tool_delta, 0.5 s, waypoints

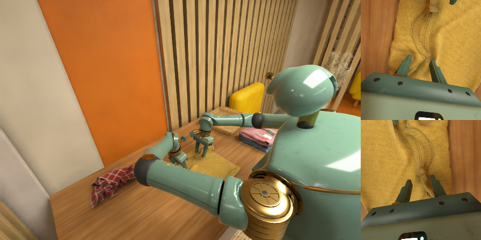R 75 675 767, -20 96 -17, -66 0 75, 47. L -37 677 675, 19 97 18, 66 0 -75, 46. Base. Camera 1477, -3 50 87, 100 6 0

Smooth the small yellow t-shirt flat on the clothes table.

R495508518500498500494 L495497517499498500494 B500500500
